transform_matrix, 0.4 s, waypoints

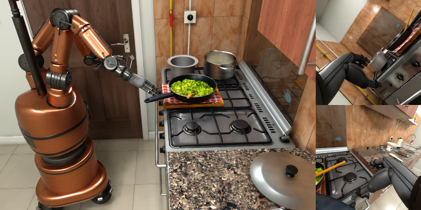R 274 -629 1101, 63 -24 -74, -21 -97 13, 81, tips 12 -11 103, 18 89 104, 4 89 105, -11 90 102. L 465 -156 1003, 49 -50 -71, -50 50 -71, 61, tips 12 -2 104, 18 -76 106, 3 -76 105, -11 -76 102. Camera -450 -1411 1707, 58 60 -55, 70 -71 -3
right matrix: 0.752 -0.207 0.626 0.274 -0.070 -0.969 -0.236 -0.629 0.656 0.134 -0.743 1.101; gripper: 0.081; thumb: 0.012 -0.011 0.103; index: 0.018 0.089 0.104; middle: 0.004 0.089 0.105; ring: -0.011 0.090 0.102
left matrix: -0.708 -0.505 0.494 0.465 -0.706 0.498 -0.503 -0.156 0.008 -0.705 -0.709 1.003; gripper: 0.061; thumb: 0.012 -0.002 0.104; index: 0.018 -0.076 0.106; middle: 0.003 -0.076 0.105; ring: -0.011 -0.076 0.102

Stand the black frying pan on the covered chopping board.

right matrix: 0.751 -0.206 0.627 0.274 -0.069 -0.969 -0.237 -0.629 0.656 0.135 -0.742 1.099; gripper: 0.080; middle: 0.004 0.090 0.105
left matrix: -0.708 -0.505 0.494 0.464 -0.706 0.498 -0.503 -0.156 0.008 -0.705 -0.709 1.003; index: 0.018 -0.076 0.105; middle: 0.003 -0.075 0.105
